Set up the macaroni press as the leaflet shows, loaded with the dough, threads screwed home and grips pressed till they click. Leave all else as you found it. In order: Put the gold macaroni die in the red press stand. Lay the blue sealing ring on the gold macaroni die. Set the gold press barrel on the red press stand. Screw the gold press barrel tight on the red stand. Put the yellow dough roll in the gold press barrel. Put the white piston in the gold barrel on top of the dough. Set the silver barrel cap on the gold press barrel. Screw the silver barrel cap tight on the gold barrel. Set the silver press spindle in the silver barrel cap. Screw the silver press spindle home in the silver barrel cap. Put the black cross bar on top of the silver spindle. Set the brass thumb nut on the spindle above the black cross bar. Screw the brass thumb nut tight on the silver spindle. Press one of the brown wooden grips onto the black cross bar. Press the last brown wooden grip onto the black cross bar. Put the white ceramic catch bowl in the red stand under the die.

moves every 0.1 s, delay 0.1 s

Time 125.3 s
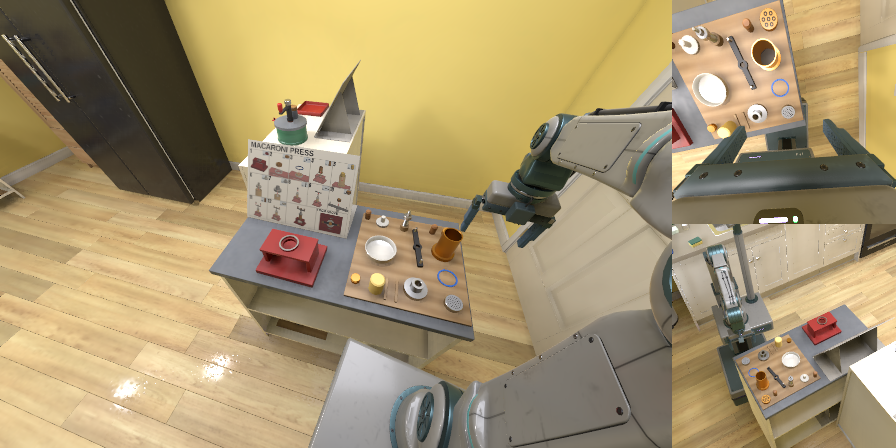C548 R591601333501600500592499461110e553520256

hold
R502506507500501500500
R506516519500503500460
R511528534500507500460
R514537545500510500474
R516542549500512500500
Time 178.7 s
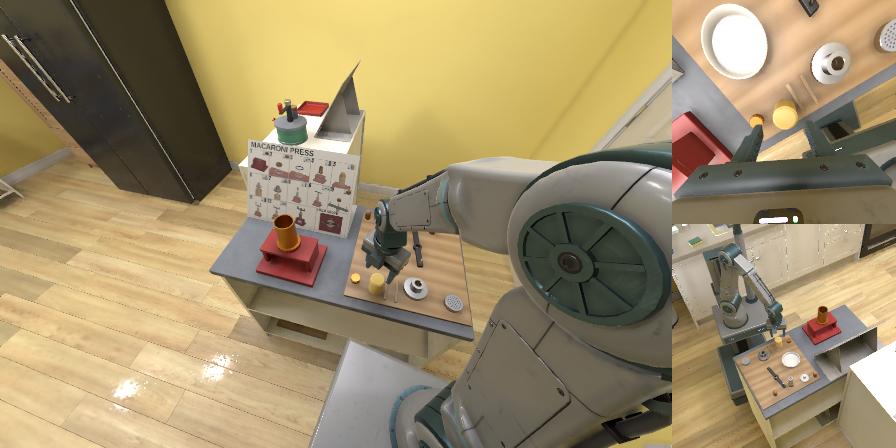C548 R531641330500600500573500431060e540522268

R500507500
R501503500
R501502500
hold
hold
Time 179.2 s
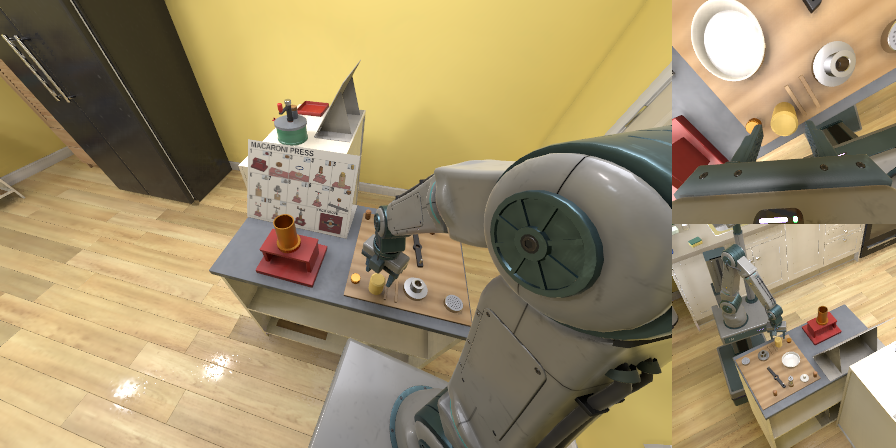C548 R531645330501600500573499431060e538522270

hold
R500505500
R500511499
R500513499
R500510500
R500507500
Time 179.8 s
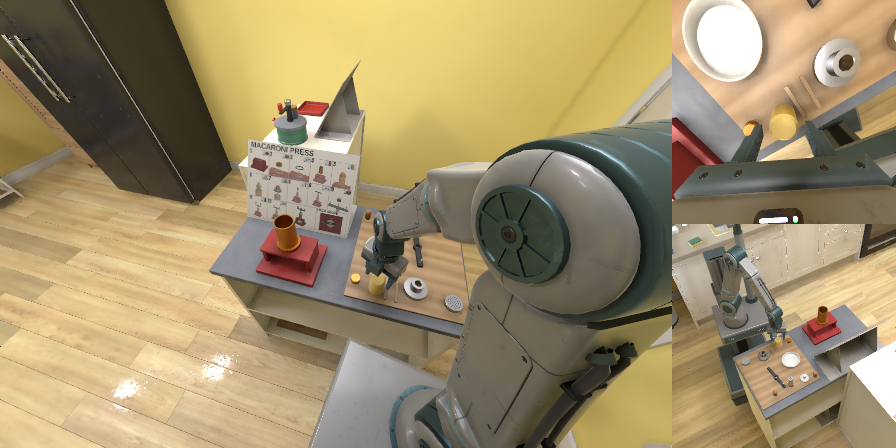C548 R531649329501600499573499431060e537523273

R500504500
hold
hold
R500500500500499500480
hold
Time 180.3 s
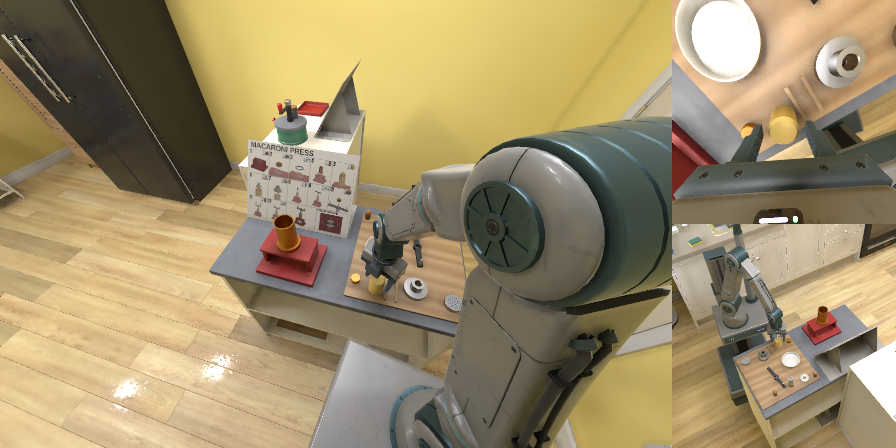C548 R531651329501600499573499431060e536524275

hold
hold
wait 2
R499485500
R494468501
R481454506
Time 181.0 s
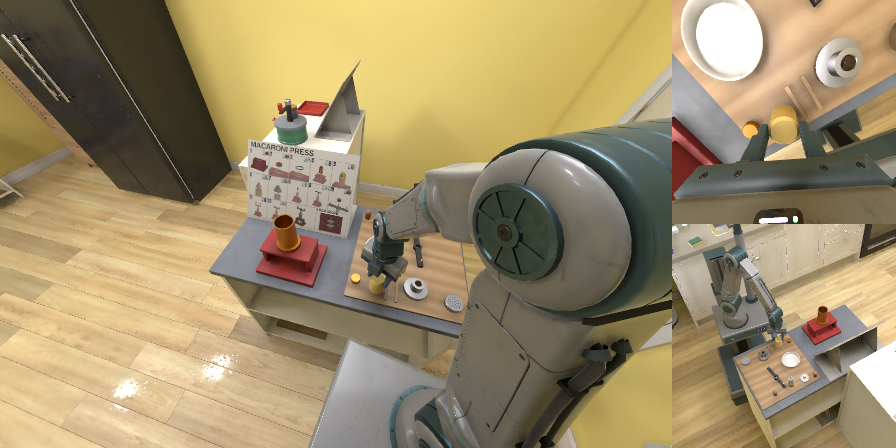C548 R531647329501600499573499432043e537523273

R469450512
R459450518
R455453520
R451457521
R448461522e480505510
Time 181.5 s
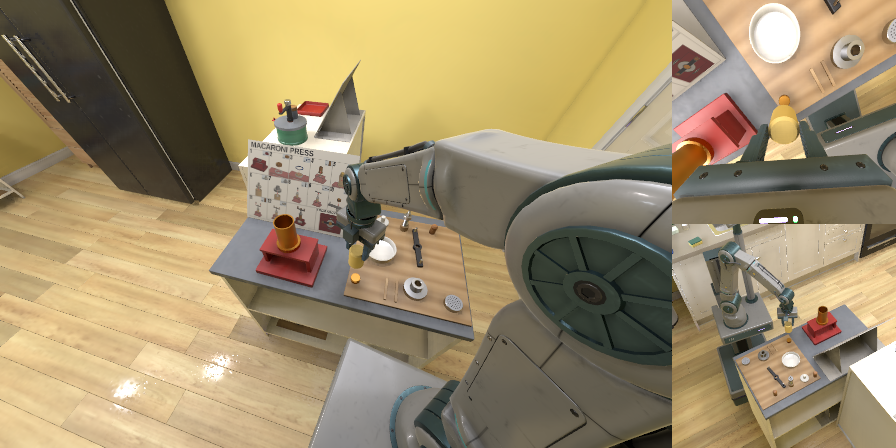C548 R512622337501600499573499432043e538521265

R447462522
R447464521501500500500
R447467522
R445471523
R446475522
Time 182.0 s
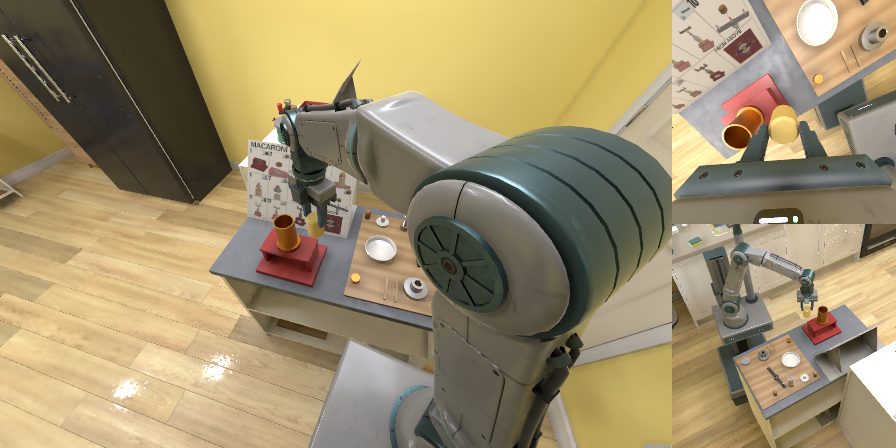C548 R484603348501600500573499432043e526525273

R451480519
R462489515
R474499510
R487509506
R496514502
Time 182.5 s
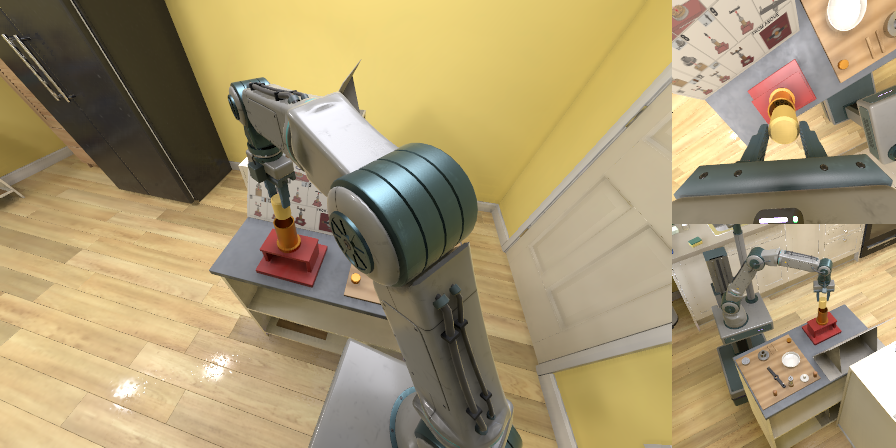C548 R464597356501600500573499432043e513534284

R500513500
R501508500
R501503500
R501501500
hold
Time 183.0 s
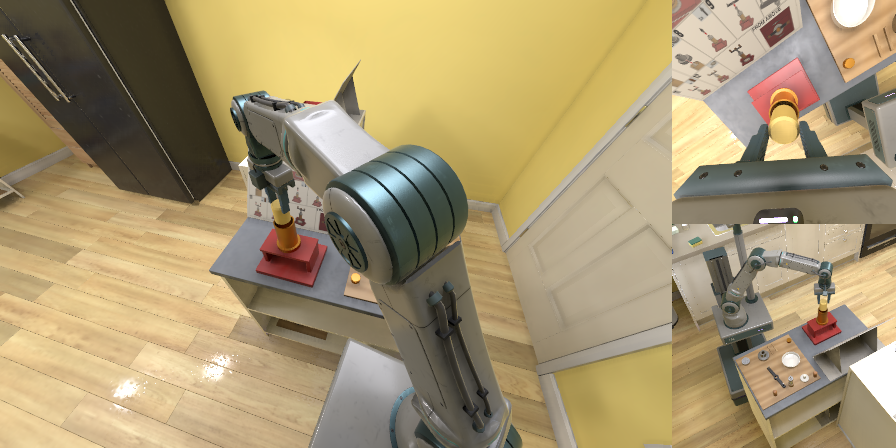C548 R463602356501600500573499432043e512535285

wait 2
R500509499
R500519499
R499524500
R499523500
R500519500
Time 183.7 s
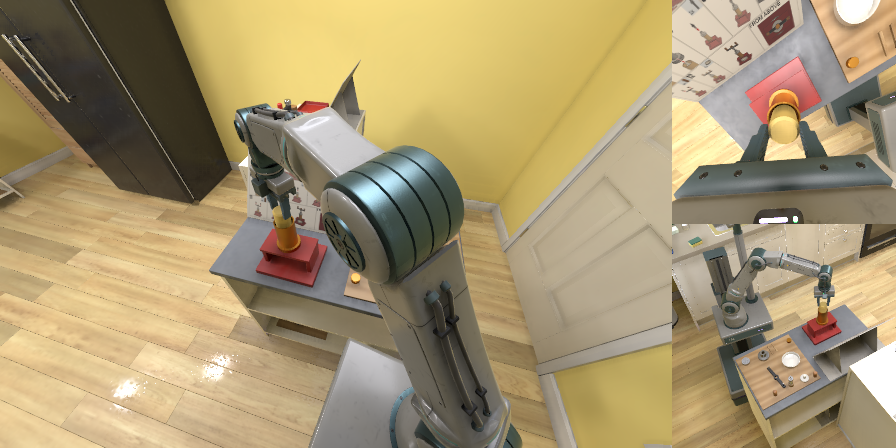C548 R463608356501600500573499432043e511535285

R501514499
R501508499
R500504500
R500502500
hold
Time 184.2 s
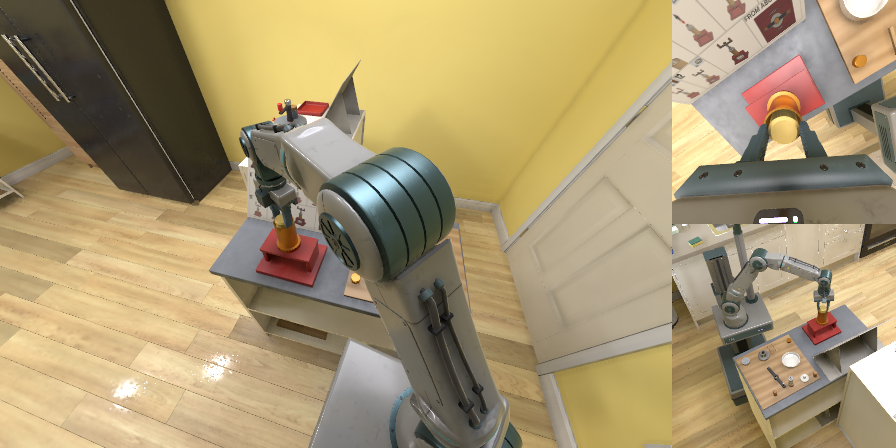C548 R463615356501600500573499432043e510536286

hold
hold
R500499500500500500514
hold
hold
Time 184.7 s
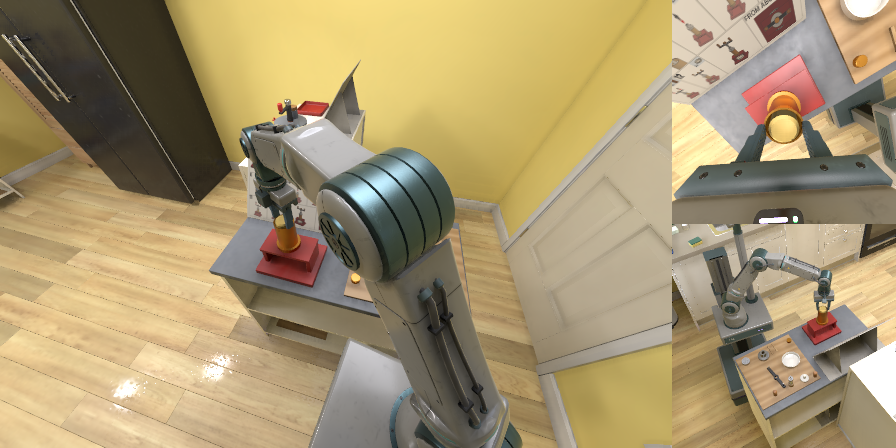C548 R463615356501600500573499432057e510536286

hold
hold
hold
R504492502
R510484505500498500500
R526487514500493500500
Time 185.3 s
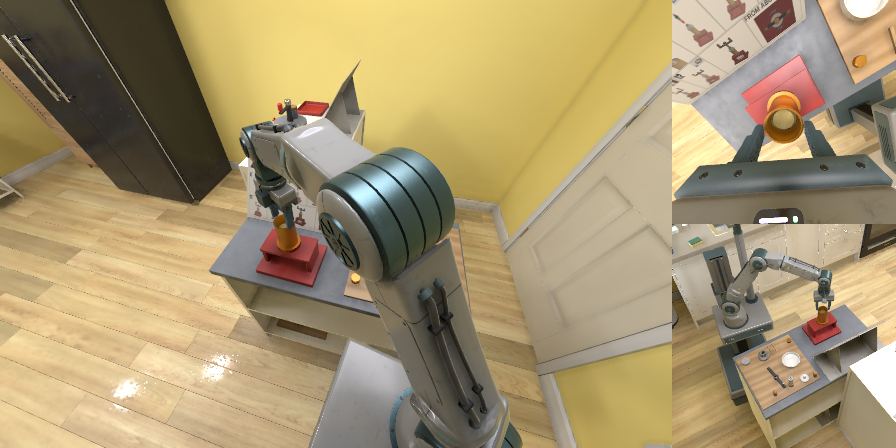C548 R464614356501600500573499432057e511536286

R541498521500488500500
R552509526499482500500
R556514527500477500474
R558518528500475500500
R557520529500474500500e517505519
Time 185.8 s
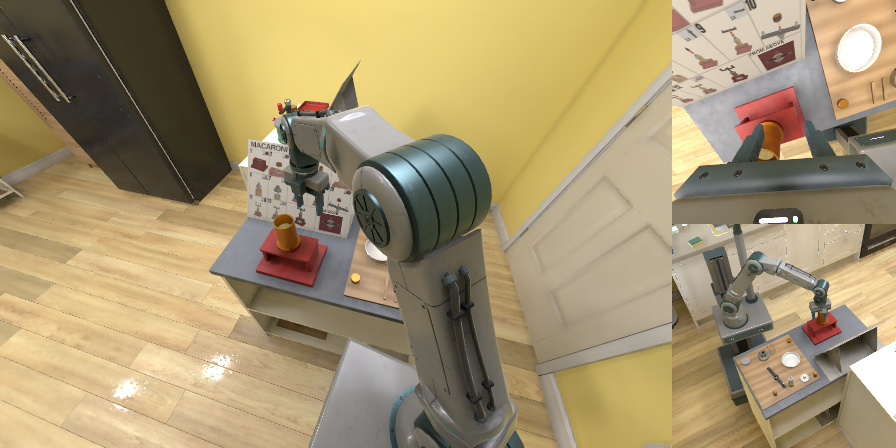C548 R485614368501600500588499453055e519534291

R556522530500474500500
R555523529500474500500
R555524527500474500500
R555525526500474500500
R555526526500474500500
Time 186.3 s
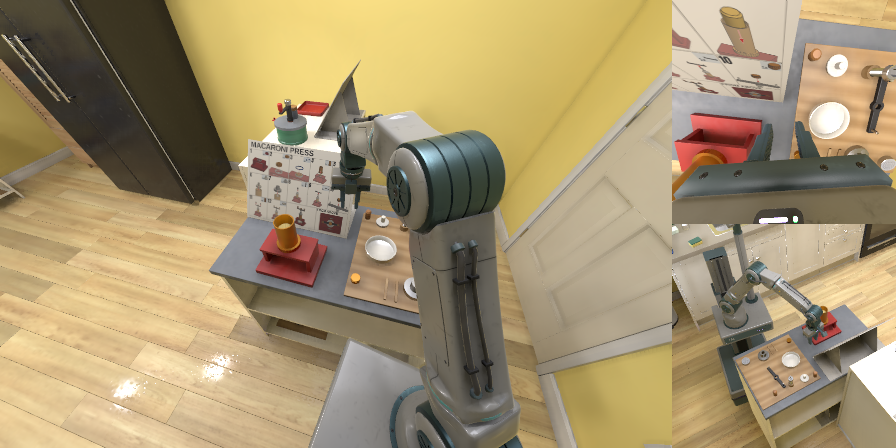C548 R514626384500600500600500498031e530539302

R555526527501475499500
R550526525501477500500
R542526522500481500500
R532525516500487500500
R521522511501493500500
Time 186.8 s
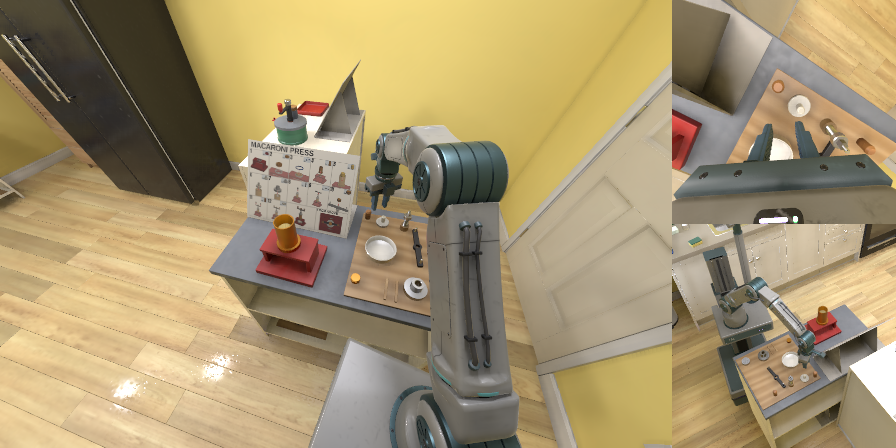C548 R541640398500600500592500539031e542548316

R510518505
R504516502
R501512501
R501508500
R500504499
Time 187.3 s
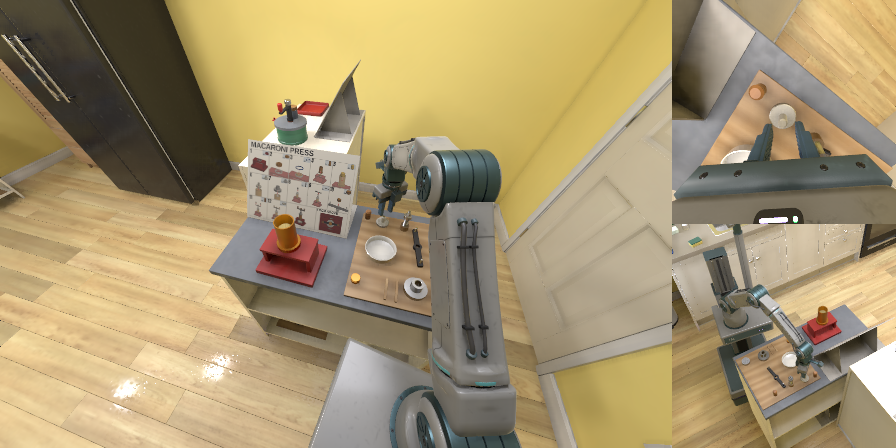C548 R547649401500600501589500545031e546553320

hold
R500500500
hold
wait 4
R499500500
hold
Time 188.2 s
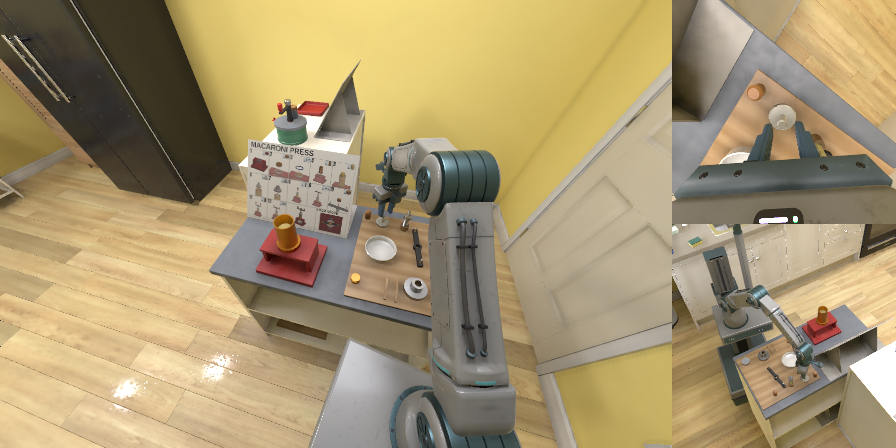C548 R547651401500600501589499545031e546553320

hold
hold
R499505500
R498510500
R498514499
R499514499
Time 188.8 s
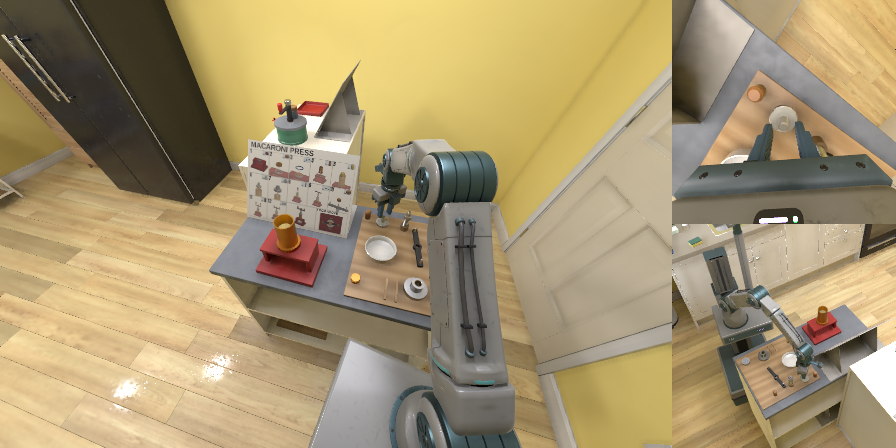C548 R546653401500600501589499545031e545554321

R500512499
R501510500
R501506500
R500504500
hold
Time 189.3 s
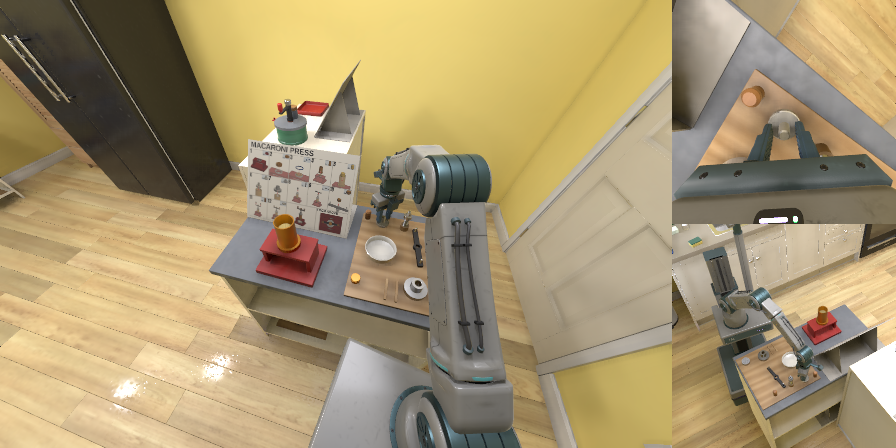C548 R546658401500600501589500545031e545557323

hold
R500500500500500500475
hold
hold
hold
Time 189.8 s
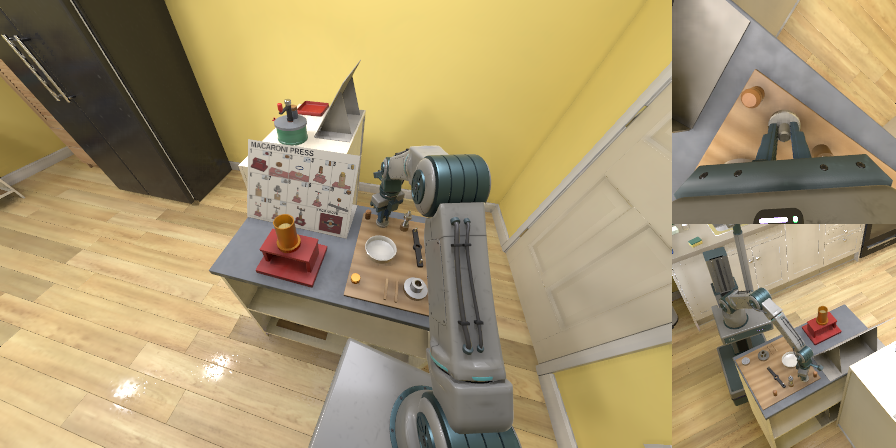C548 R546659401500600501589499545015e545557323

hold
hold
R497486498
R492471495
R477460487
R463458479
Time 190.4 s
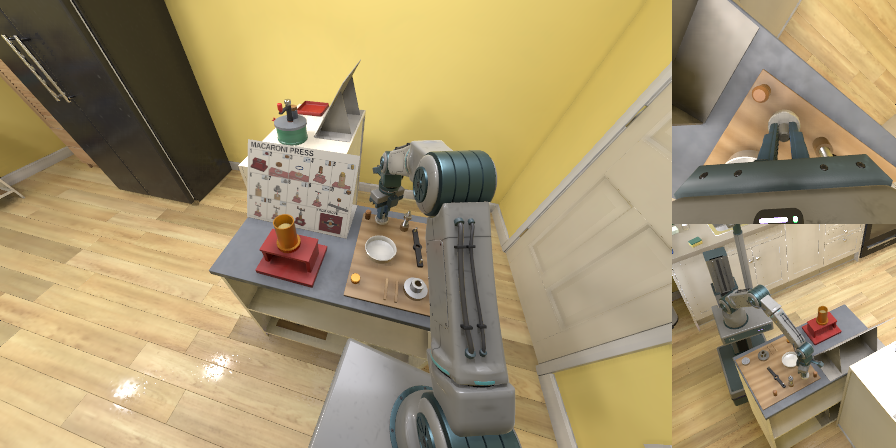C548 R543651399500600501589499545014e544554321

R453459475
R450462474
R448464474
R448464474499499500500
R447465474
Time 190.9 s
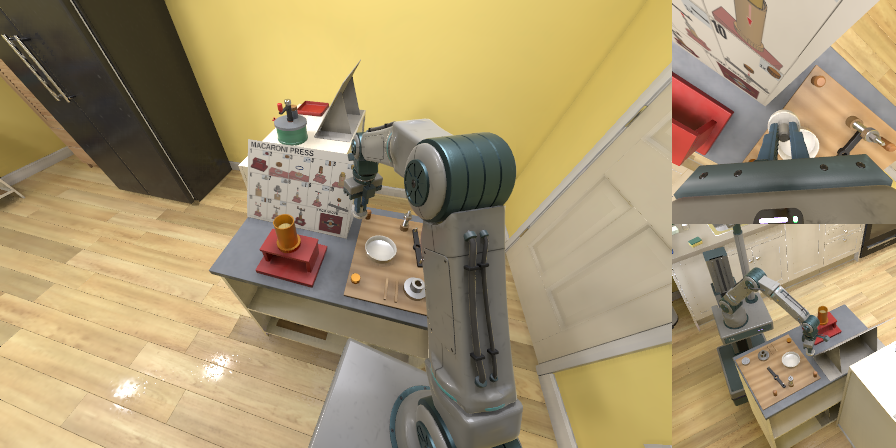C548 R518631386500600501589499545014e535541306

R447468474
R446469474e480491480
R445469475
R444470475
R444474474
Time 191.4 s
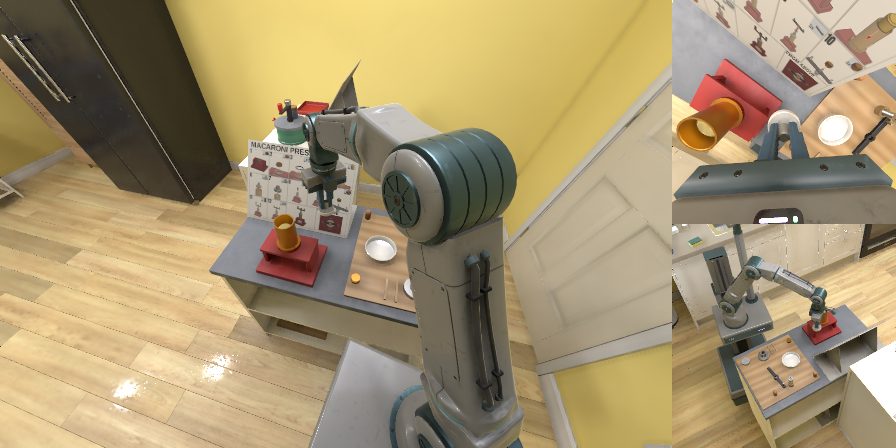C548 R490614372500600501589499546014e526535295

R446477475
R451479476500500500500
R462488481
R474497486
R487508493
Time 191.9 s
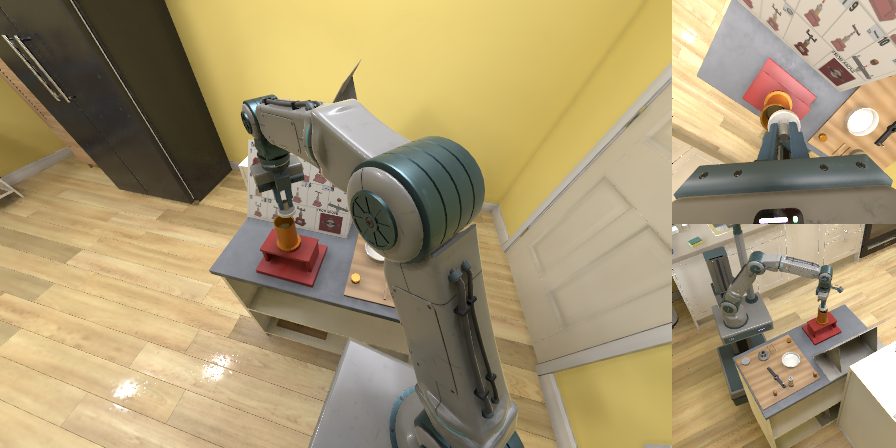C548 R465604360501600501589499546014e517535290

R496514497
R501513499
R501508499
R501504499
hold
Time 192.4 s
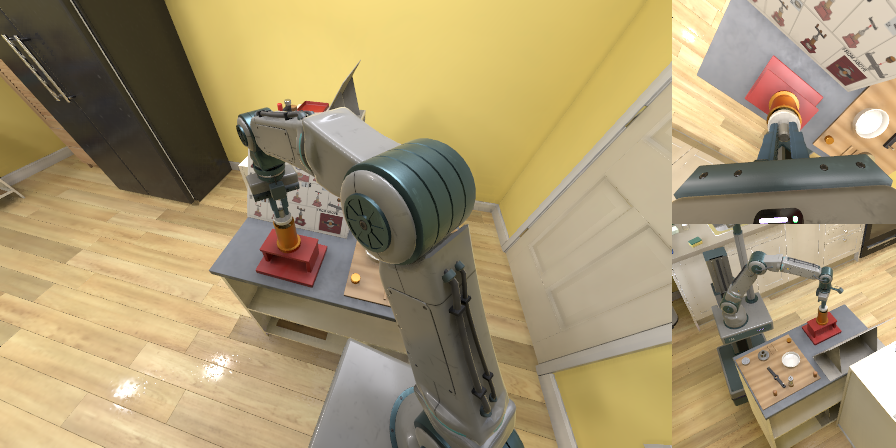C548 R463609359501600500589499546014e516536290

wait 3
R501501500
R501503499
R500504499
R500504499
R500505499
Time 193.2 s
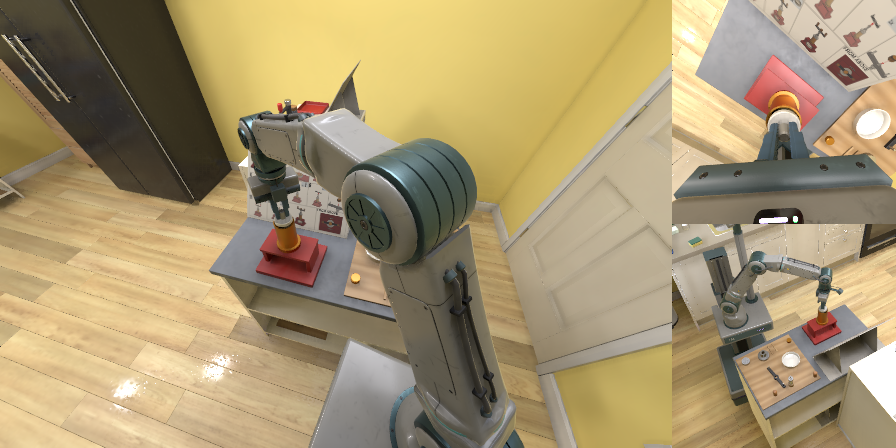C548 R463611358501600500589499546014e516535290

R500506500
R500506500
R500506499
R501505499
R500505499
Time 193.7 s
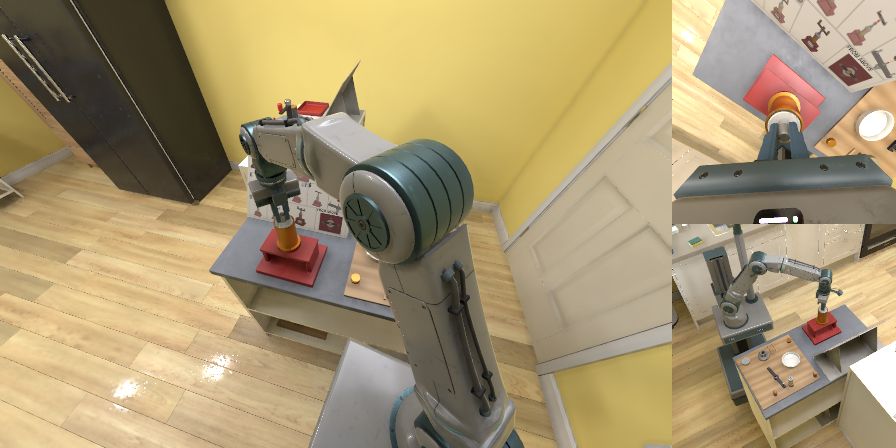C548 R463614358501600500589499546014e516536290

R500505499
R500506499
R500506499
R501506499
R501505499
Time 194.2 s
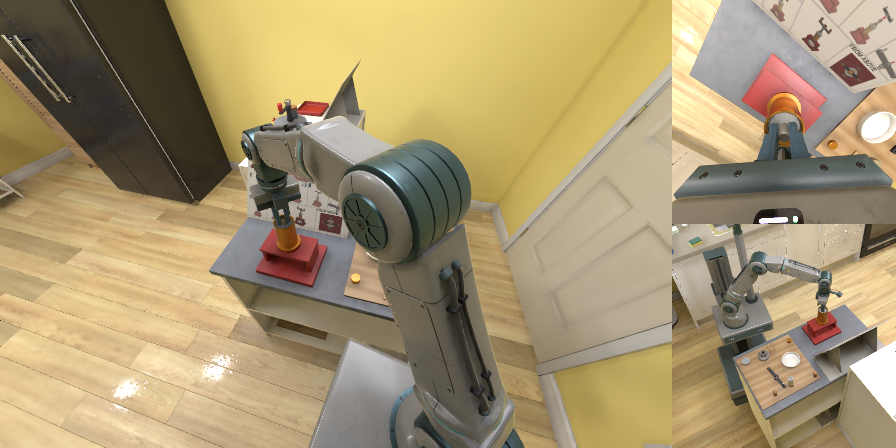C548 R463617358501600501589499546014e515536291

hold
hold
R500500499500500500514
R500500499500500500508
hold
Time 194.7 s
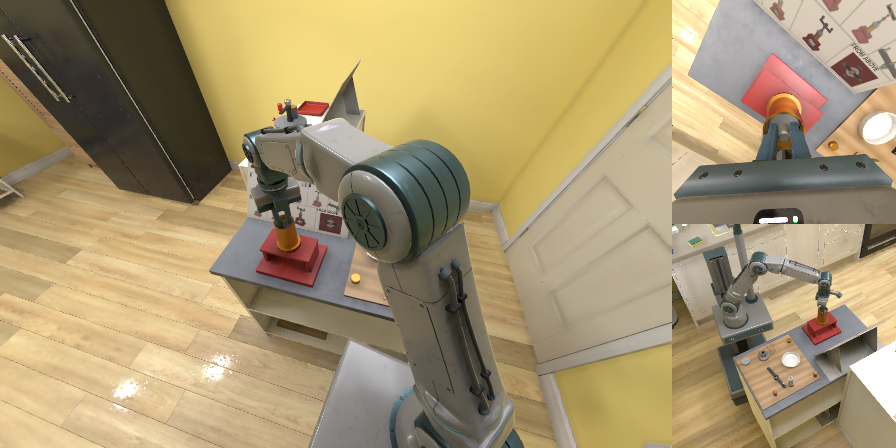C548 R463618358500600501589499546028e515536291

hold
hold
hold
R501487501
R503475500
R514474496500498500500
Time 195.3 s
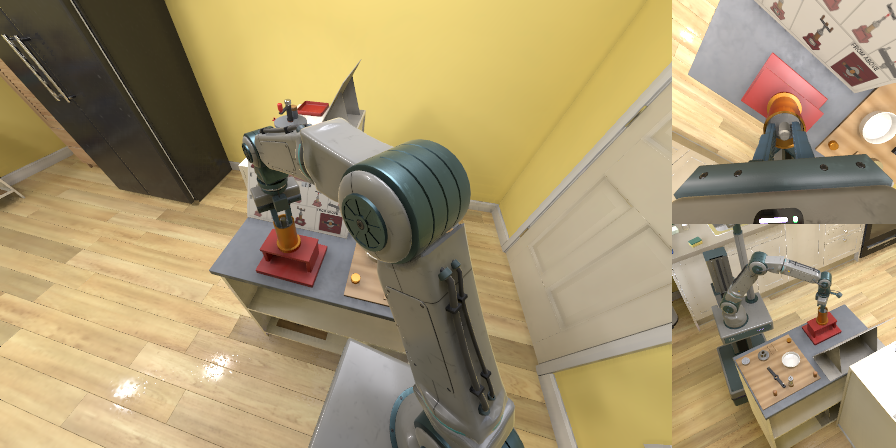C548 R464616358500600501589499546022e516536290

R528482492500495500500
R546493488499489500500
R558502484499483500529
R563509483500478500500
R563512483500475499500
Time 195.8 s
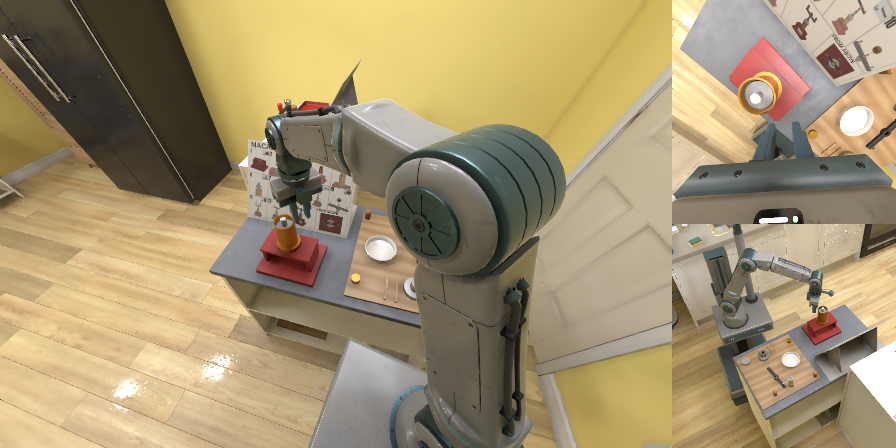C548 R481609354500600500581500559034e527528282

R563515483500474499500
R563517482500474500500
R563519482500474500500
R562520483500474499500
R561521483499474499500
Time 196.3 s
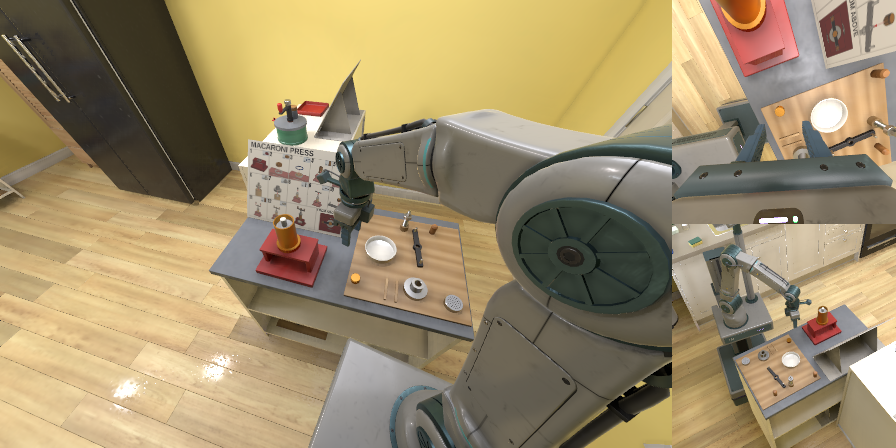C548 R514618345500600501546499589051e541522269

R560522481499474500500
R558525480500474500500
R557527480500474499500
R554529482500476499500
R550530485500480500500
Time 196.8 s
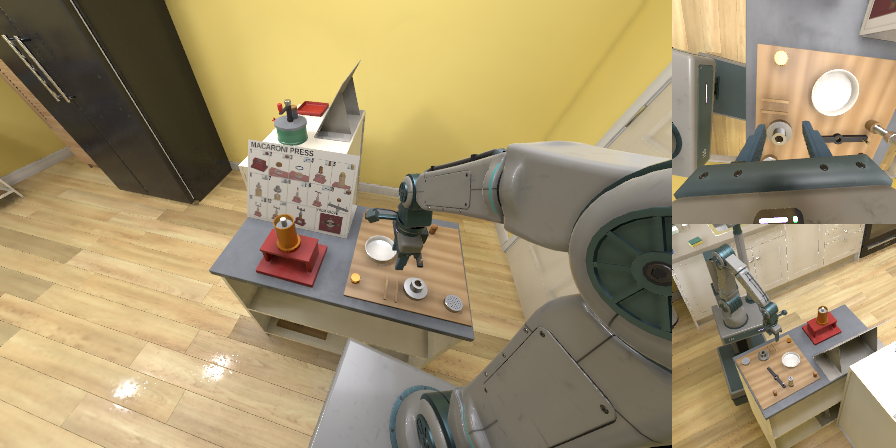C548 R544630336500600500501500600051e547520263

R538530489500487500500
R524529493500493499500
R510524498500497499500
R502519500
R500513501e497503512
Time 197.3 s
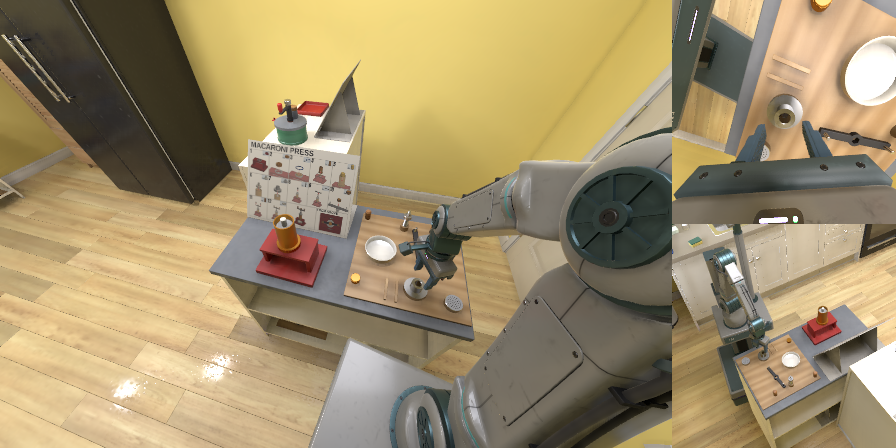C548 R561646331500600500479500598051e551522271

R499508500
R499504500
hold
hold
R500500500
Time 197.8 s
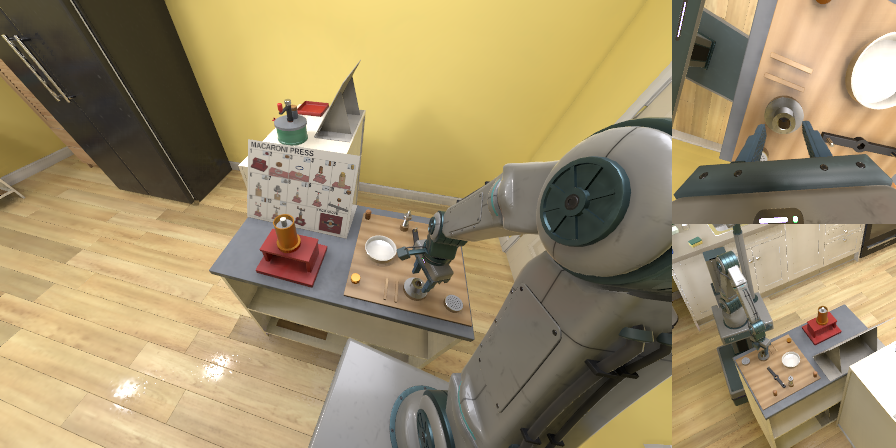C548 R561650331500600500479500598051e550523275

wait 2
R499505500
R499510499
R499514499
R500514500
R500513501
R500510500
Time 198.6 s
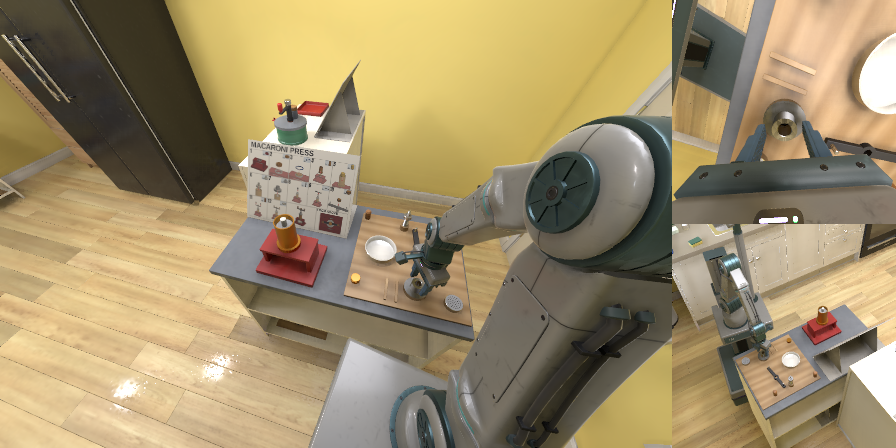C548 R561655331500600500479500598051e550525279

R500507500
R500504500
hold
hold
R500500500501500500472
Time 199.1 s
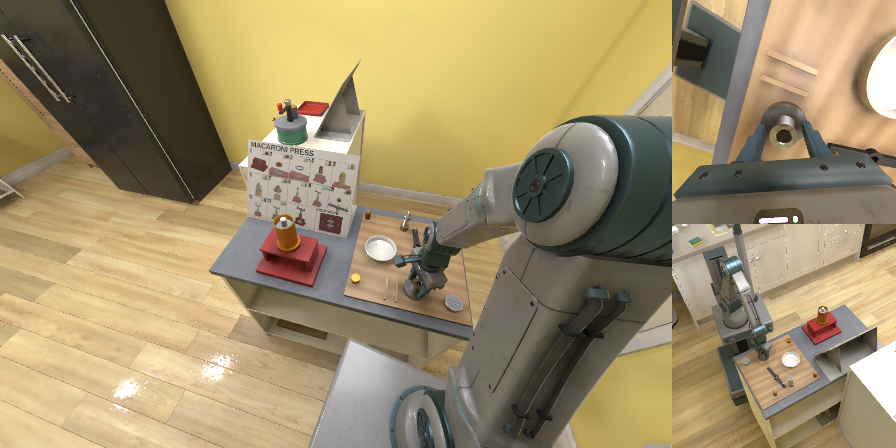C548 R560658331500600500479500598051e550526282

hold
hold
hold
hold
hold
R498485501500499500500
